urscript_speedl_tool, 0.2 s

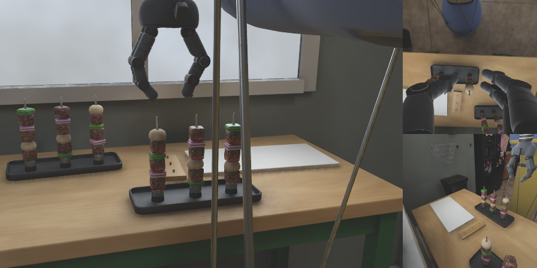R -60 131 826, 0 100 0, -96 0 -29, 49, tips 0 -37 177, 15 35 178, -15 35 178. Camera 414, 0 26 97, 100 -2 0

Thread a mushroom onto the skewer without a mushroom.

halt
